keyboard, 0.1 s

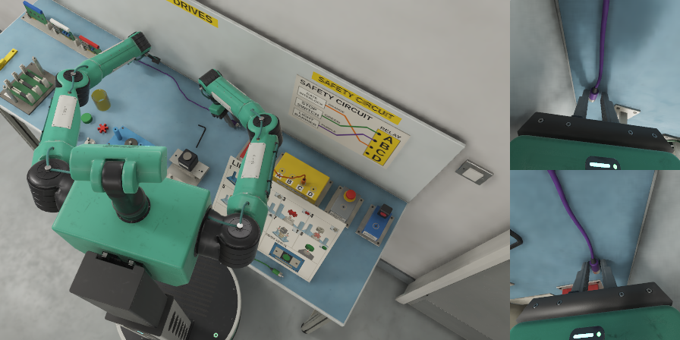R -16 1622 912, 39 88 -28, 58 1 81, 23. L -450 1620 1217, -38 83 40, -56 14 -81, 23. Base. Camera 1637, 4 92 40, 100 -4 0

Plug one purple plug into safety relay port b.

L> a1 f1 j1
